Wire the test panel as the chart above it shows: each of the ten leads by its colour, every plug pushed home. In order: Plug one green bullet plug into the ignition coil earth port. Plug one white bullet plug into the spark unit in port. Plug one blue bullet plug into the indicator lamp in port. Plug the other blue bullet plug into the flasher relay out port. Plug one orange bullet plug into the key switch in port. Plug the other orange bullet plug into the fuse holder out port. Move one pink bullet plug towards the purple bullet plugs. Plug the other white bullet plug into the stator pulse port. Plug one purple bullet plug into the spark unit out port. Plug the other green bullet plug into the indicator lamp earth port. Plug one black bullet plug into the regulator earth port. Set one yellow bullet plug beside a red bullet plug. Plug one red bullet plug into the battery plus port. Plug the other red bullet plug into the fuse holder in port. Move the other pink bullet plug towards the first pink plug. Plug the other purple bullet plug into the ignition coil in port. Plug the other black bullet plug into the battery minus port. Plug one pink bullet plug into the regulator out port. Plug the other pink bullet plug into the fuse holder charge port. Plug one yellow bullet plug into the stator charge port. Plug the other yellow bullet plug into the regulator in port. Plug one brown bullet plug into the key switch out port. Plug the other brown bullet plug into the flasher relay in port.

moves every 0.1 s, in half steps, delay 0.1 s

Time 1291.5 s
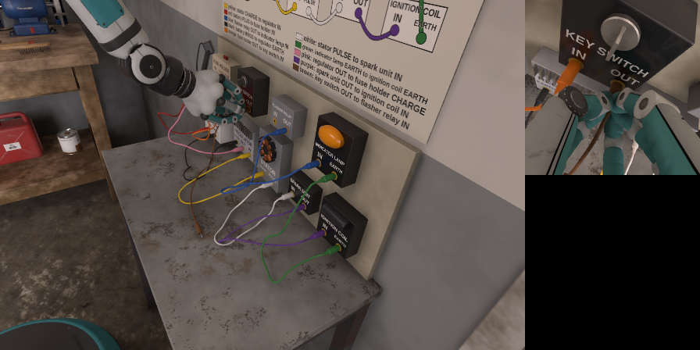C536 R489587433567556550530541414004t500491646i507498646m504507646r494511647l488494646e397467375

R487482489t500493501i507498501m505505501r497502500l497501500
R486474486t500492501i508497501m506507501r494505500l494500500
R485476484t500491500i510497500m506508500r492508499l490499499
R479480482499500502500t500493500i508497500m505507501r495507500l492498500
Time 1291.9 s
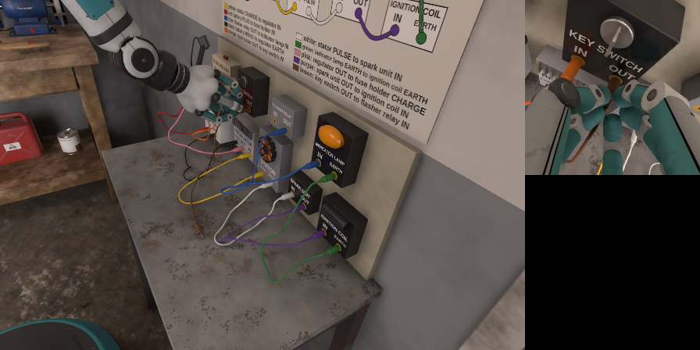C536 R487583431566556550529541414018t500482647i515495647m509513646r490514646l484495646e395464374

R469474480495498502500r498504501l496498500
R459468477490498505500
R457470472485500505500
R460478471485504505500t500501500i499500500m500499500r501499500l501500500
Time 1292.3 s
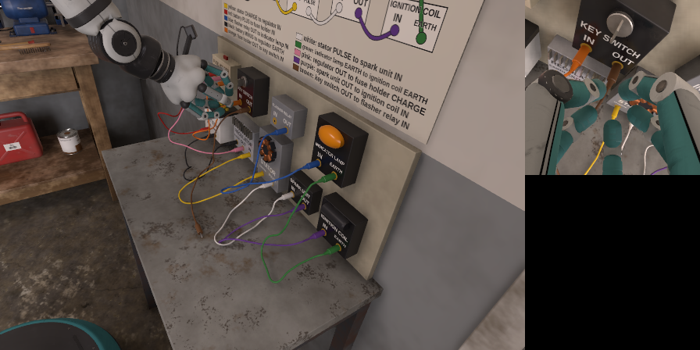C536 R479578426565560547529538412030t500477647i521493647m513518647r486519647l478493646e387458369

R469494468487512506500i499500500
R479508463492522505500
R483516460492526504500
R483518458492526504500
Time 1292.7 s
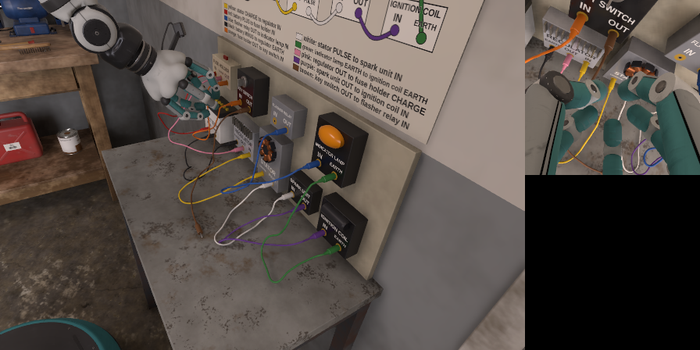C536 R473578418567566534517531407028t500478647i521493647m513517647r487518647l479493646e379454367

R481520457492528505500
R480522455492530505500
R479522452492532504500
R482526455492534504500
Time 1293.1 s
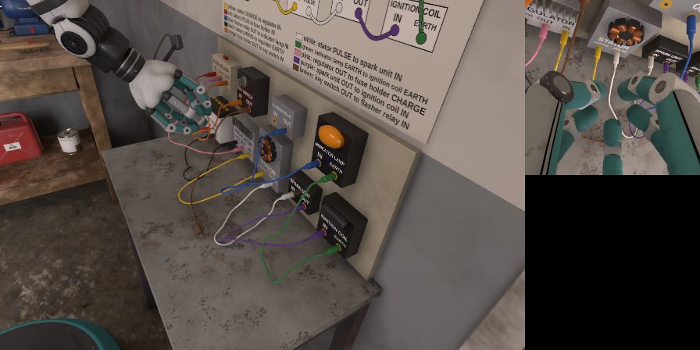C536 R469582409570570516496526403028t500478647i521493646m513517647r487518647l479493646e378454368

R487528459494536504500
R493530468497536503500
R496532475497536501500
R497532478500536500500
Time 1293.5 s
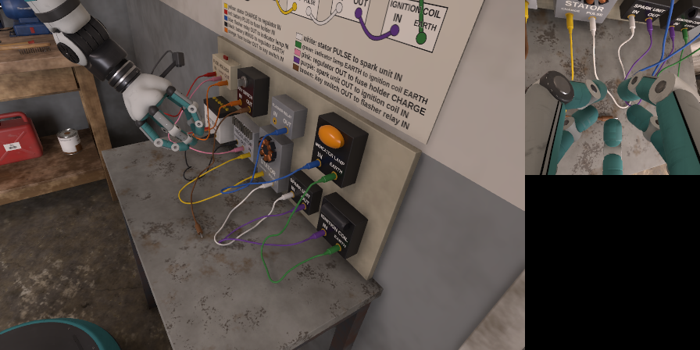C536 R467589401569572495470522407028t500478647i521493646m513517647r487518647l479493646e380456372

R497530480500536500500
R495532479500536500500
R497532480500536500500
R497532478500536500500
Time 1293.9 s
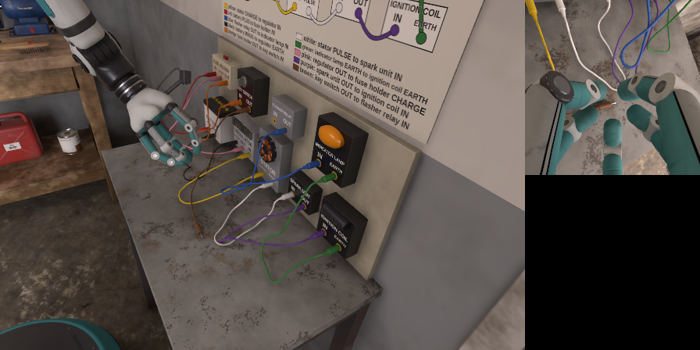C536 R466596396565572476446522419028t500478647i521493646m513517647r487518647l479493646e386461379

R497532478499536502500
R499532478499536502500
R501532479502536501500
R500530481502532501500
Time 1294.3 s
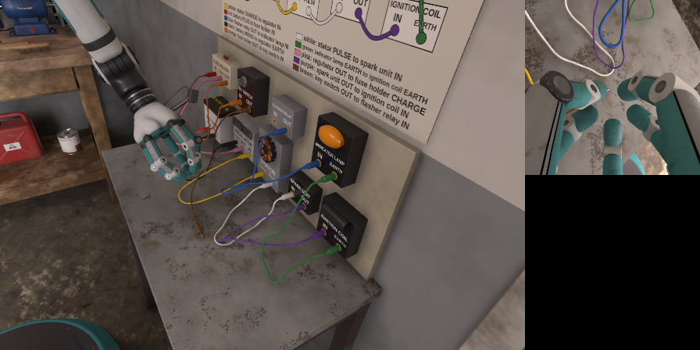C536 R465604391555573459426521437028t500478647i521493646m513517647r487518647l479493646e392468385

R498528482500530500500
R498522487500524500500
R500514489500516500500
R498506493500508500500
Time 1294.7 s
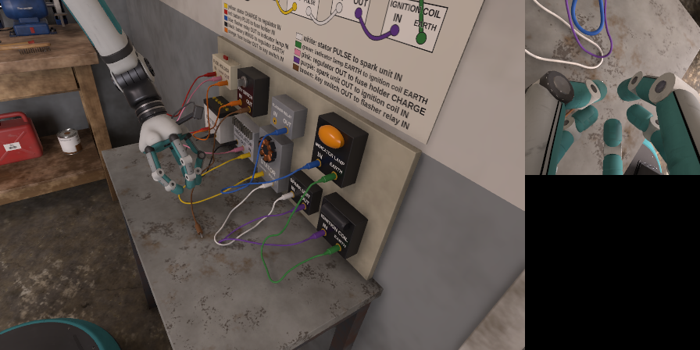C536 R465610388546573449414521453028t500478647i521493646m513517647r487518647l479493646e398474389

hold
hold
R503508499500504500500
R507520498500510500500
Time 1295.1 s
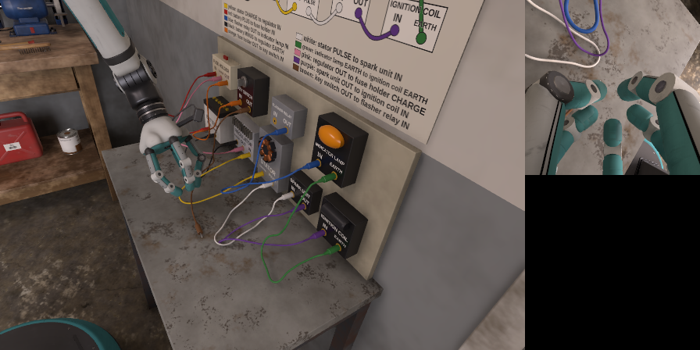C536 R465610387545573448413521455028t500478647i521493646m513517647r487518647l479493646e399475389

R510532497500514500500
R510540497500518500500
R510542495500520500500
R510540497500520500500
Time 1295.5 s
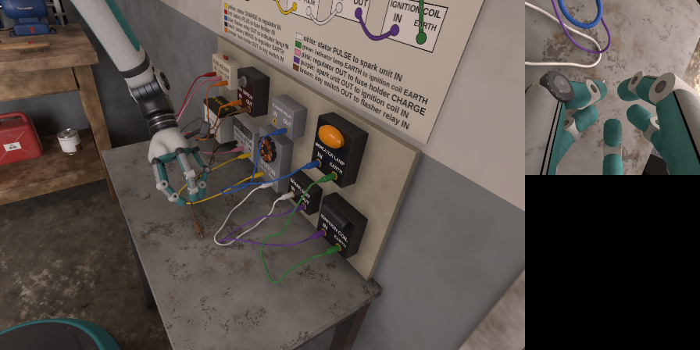C536 R467618387538573443408521466028t500478647i521493646m513517647r487518647l479493646e403482392

R510536497500518500500
R510532497502516501500
R506524496503512499500
R504516495501508498500
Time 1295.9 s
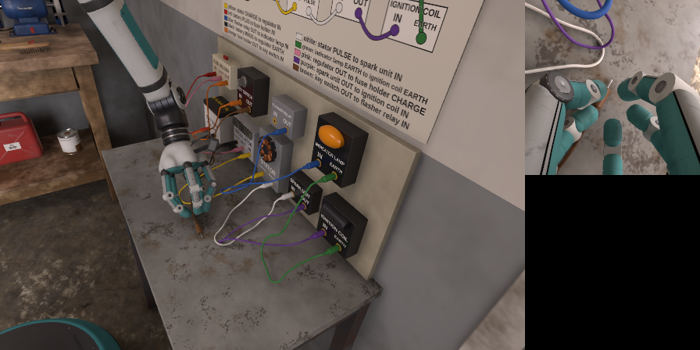C536 R469626386530573439405521479028t500478647i521493646m513517647r487518647l479493646e409491395

hold
hold
R498498499
hold
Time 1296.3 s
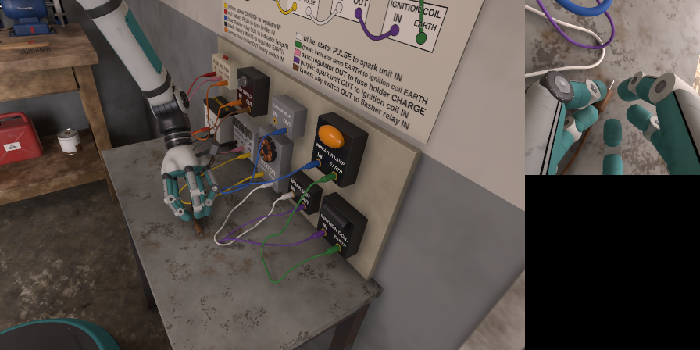C536 R469628386529573438404521481028t500478647i521493646m513517647r487518647l479493646e410493395

hold
R500500500t500501500i499501500m499500500r501499500l501501500
R501504498500502500500
R501506498
R501508496500502500500
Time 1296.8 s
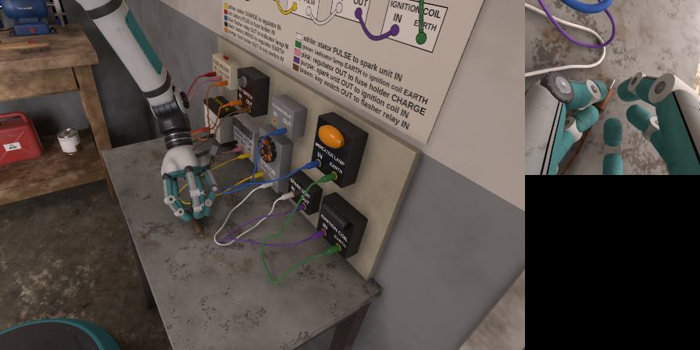C536 R469628386528573438404521481027t500479647i520493647m513517647r488518647l480493646e411494395

R501510496
R501510498
R499510497
R499510497
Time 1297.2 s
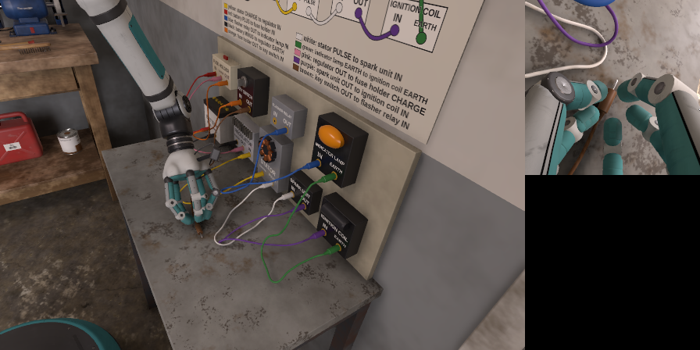C536 R470631386528573437404521482027t500479647i520494646m512517647r488517647l480494646e412496396

R499508497
R501508498
R501508498
R499506497
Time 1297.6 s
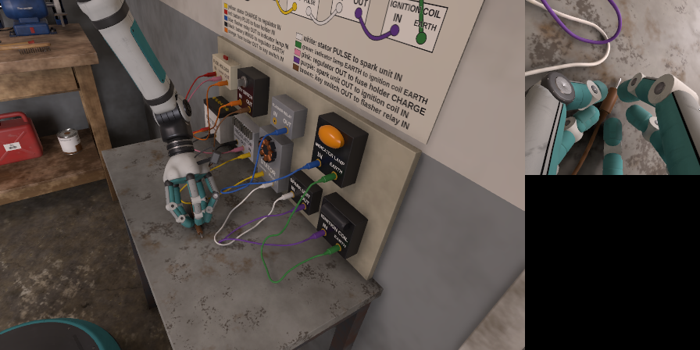C536 R470633386528573437404521482026t500479647i520494646m512517647r488517647l480494646e412498396

R499506497r499500500
R499506497r498500500l498500501
R497506497r496501501
R498506495l496500502
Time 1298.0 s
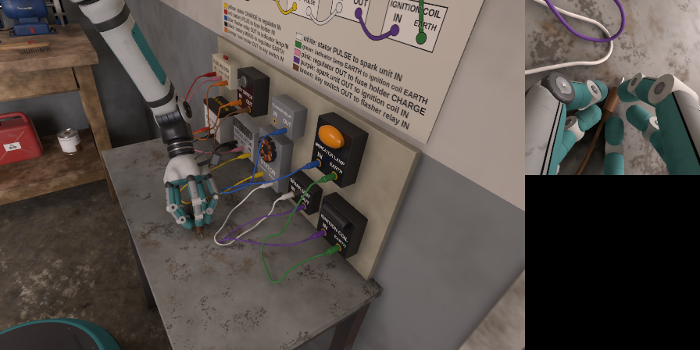C536 R470634386528573437404522482025t500479647i520494646m512517647r491516645l483493645e413499396

R499508496r494502502l495501503
Rr493502503l494501503
Rr492503503l492501503
Rr491503504l491501504
Rr490503504l490501504
Rr489503504l489501504
Rt500503500i497501500m498497500r496500503l497502503
R499510496t500505500i495501500m497496500r499497502l501502502
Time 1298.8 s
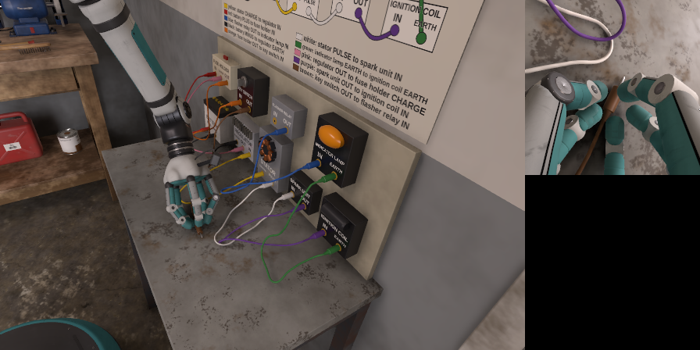C536 R470634386528573438404521482024t500479647i520494646m512517647r492516645l484493645e413499397

Rt500505500m497495500
Rt500505500i495502500m497495500r499496502l501503502
R498506493t500505500i495502500m497495500r499497502l501503502
Rt500502499i498501499m498497498r497499500l499502500
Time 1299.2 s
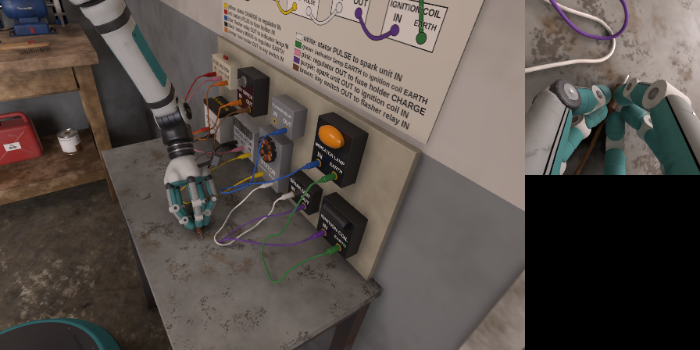C536 R470635386528573438404522482013t500485647i514495647m510512647r495511646l490494646e413499397

Rt500506497i493502496m494493495r500494497l504504497
Rt500510495i489503494m491489493r503490495l509506495
Rt500510495i489504494m491489493r504489495l510506495
Rl509506494
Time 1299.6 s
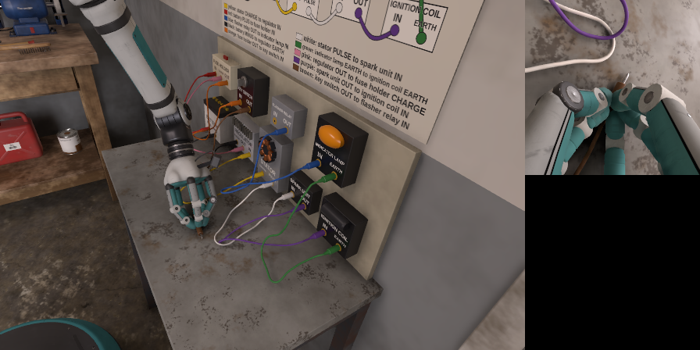C536 R470635386528573438404522482007t500487646i509496644m508509646r496509645l491494645e413500397

Rr504490494l509506494
Rt500507497i495502497m493493495r502492496l507505496
R499500496t500508496i493503496m492491493r503491495l508506495
R499498496t500509495r504491494l509506494
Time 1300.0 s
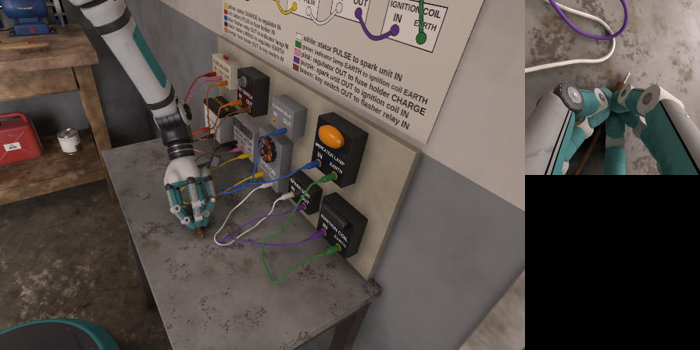C536 R470635386528573438404522482007t500487647i508497644m508509646r497509645l492495645e413500397

R499496496i492503495m491490493r504490494
R498494495
R499492497
R498490499
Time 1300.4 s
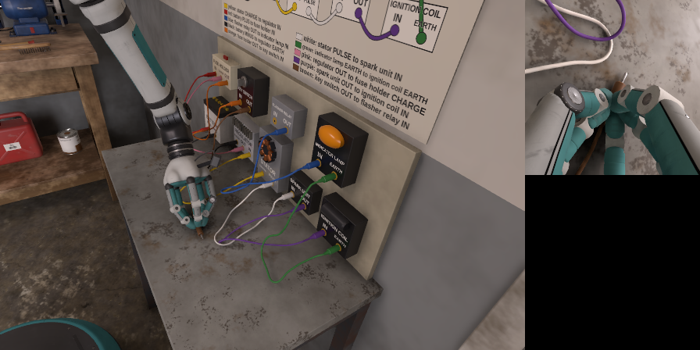C536 R470634386528573437404521482007t500488646i508497644m508509647r496509645l491495645e413499396

R498490499
R498488499
R498488499
R496488499
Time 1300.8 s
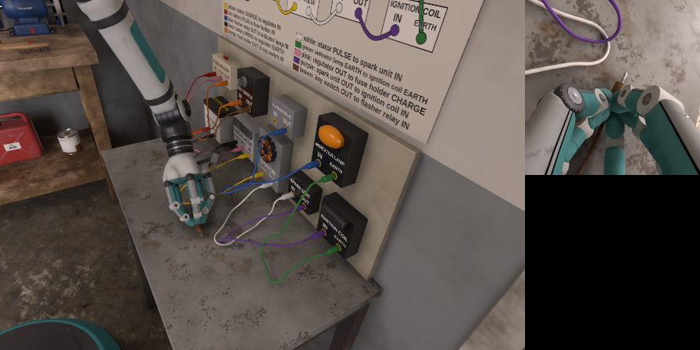C536 R469632386528573437404521482007t500488646i508497644m508509647r496509645l491495645e412497396

R496490499
R498492499
R499496497
hold
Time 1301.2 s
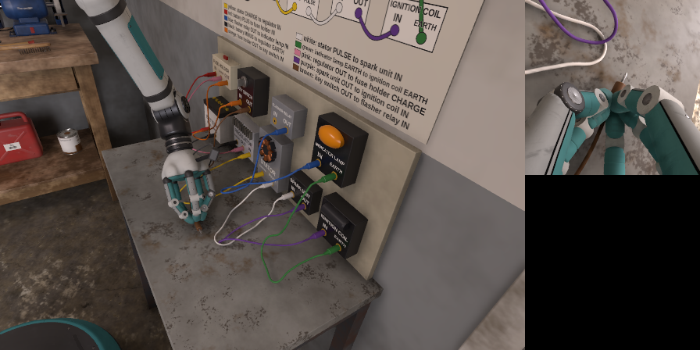C536 R469631386528573437404521482007t500488646i508497644m508509647r496509645l491495645e411496396

hold
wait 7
R498490499500498500500
R497478501498494499500
R496464501496488499500
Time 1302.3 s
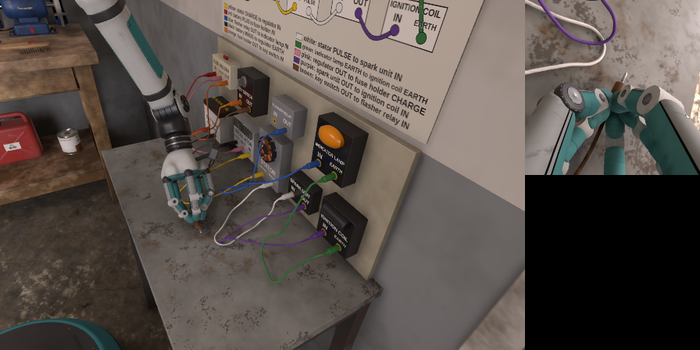C536 R469629386529573438404521481007t500488646i508497644m508509647r496509645l491495645e411495396

R496456501496486499500
R497452503496486499500
R497454503496486499500
R497458503496482499500
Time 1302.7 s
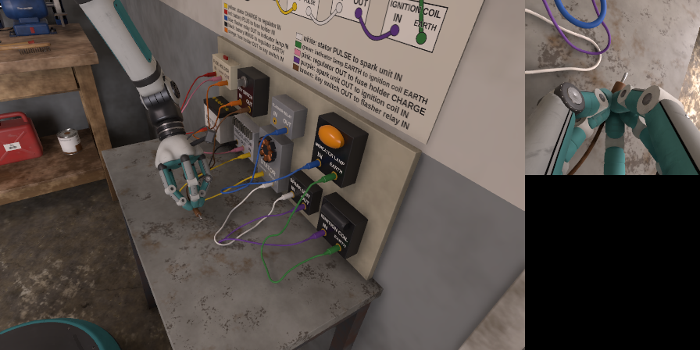C536 R468620387536571439407522470007t500488646i508497644m508509647r496509645l491495645e407488395

R497462501496478499500
R500466500496476501500
R500468500495476502500
R500470500495476502500
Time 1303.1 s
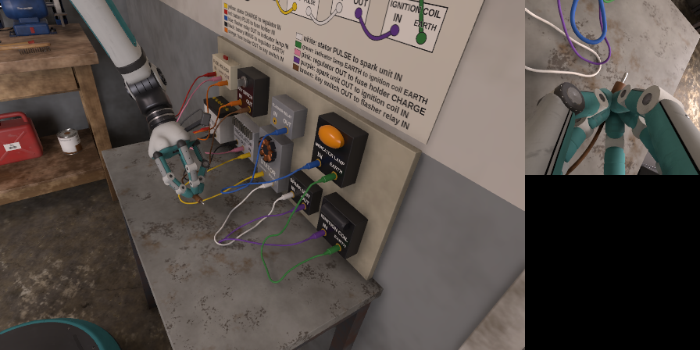C536 R468612388546569444413520455006t500488646i508497644m508508647r496509645l491495645e402480393

R500470500497476501500
R500470500497476501500
R498470499496476501500
R500470500496476501500
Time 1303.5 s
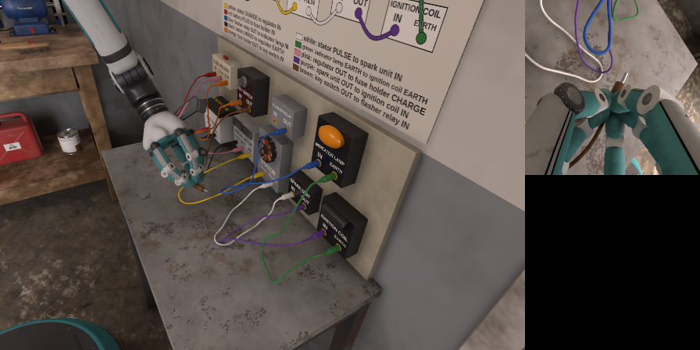C536 R469606388555568451423518439006t500488646i508497644m508508647r496509645l491495645e397474389

R500470500496476501500
R501472498495476502500
R503472499497476503500
R502470501497476501500
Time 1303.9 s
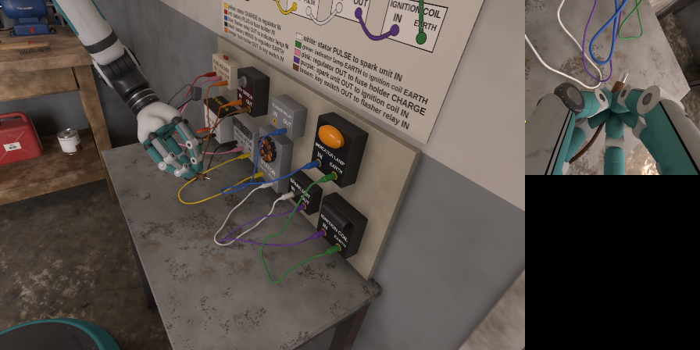C536 R469599389562567460436514425006t500488646i508497644m508508647r496509645l491495645e393468385

R504470501496474501500
R505476504496474501500
R508482507494476500500
R510484508494476500500
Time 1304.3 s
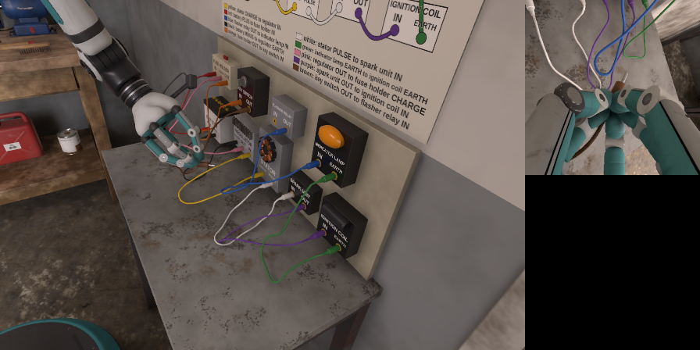C536 R470594390569566470451511413006t500488646i508497644m508508647r496509645l491495645e389463380

R512484509494476500500
R510484508494476500500t500501500i503500502m498500500r497501501l497501501
R510484508494476500500t500504500i500501502m496497500
R512482507494476500500t500505500i499501502m496496500l498501501
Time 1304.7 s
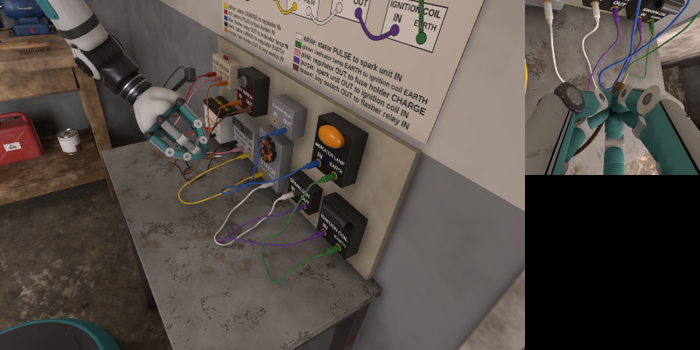C536 R473591393573565479468506406009t500487647i509497645m508510648r494510646l489495646e387461378

R512484507493476502500t500507499i497501501m495493501r499499500
R511486506493476502500t500508498i494502502m494492499
R510484508494476500500t500509498i493502501m494491497
R510482508494476500500t500505497i493502499m496492496r502497498l502501499
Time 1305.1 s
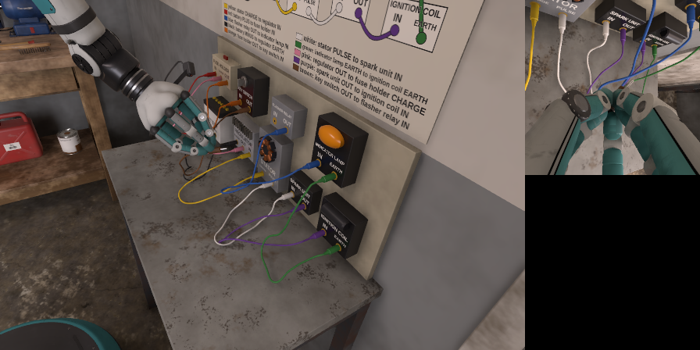C536 R476588395575565490486501401008t500489649i509498650m505509651r492512647l488496647e386459374

R512484507494476500500t500508495i491502492m494488493r505493496l507502496
R516486508494476500500t500512492i486504488m491484490r508489493l512504493
R521486512494478500500t500513492i485504488m490483489r509488492l513505492
R530490517496478499500t500512493i485504490l512505493
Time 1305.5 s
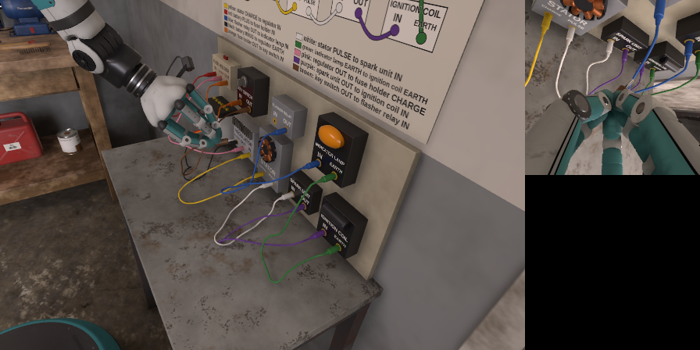C536 R479585398576565500504495400005t500491648i508499648m503508650r492510647l489495646e385458371

R537496522496478499500
R539498522496480499500
R538496524497480497500
R537496522497478497500
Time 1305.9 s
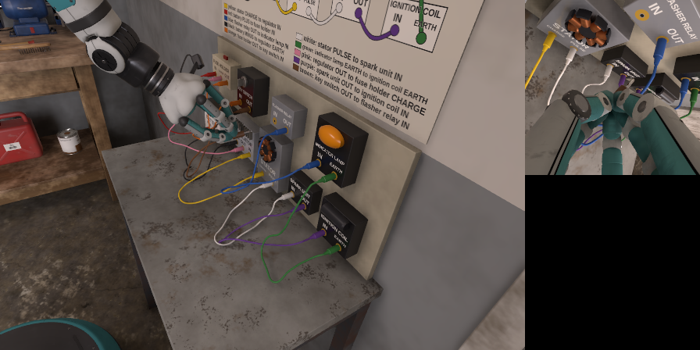C536 R488584403576564510519492402004t500491648i508499648m503508650r492510647l489495646e388459371

R537498522496480499500
R535498521496486499500
R532496518498492499500
R522496514500496500500
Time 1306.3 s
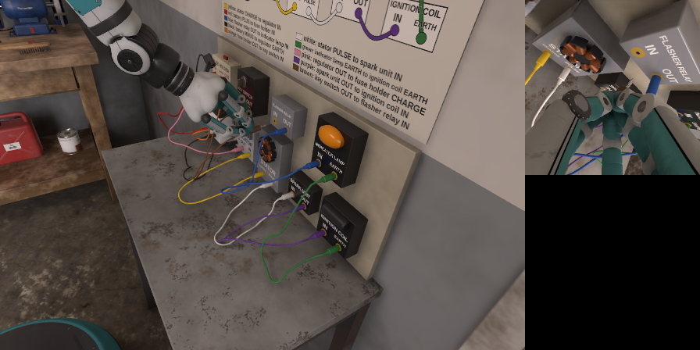C536 R496584409575564517531489406004t500491648i508499648m503508650r492510647l489495646e393462371

R516496510
R507498505
hold
hold
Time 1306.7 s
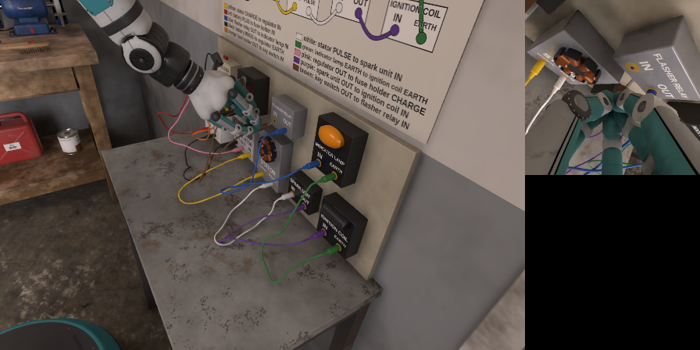C536 R499584411575563518532489406004t500491648i508499648m503508650r492510647l489495646e395464372

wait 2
R499498502
R501498504
R501500504
R501498503
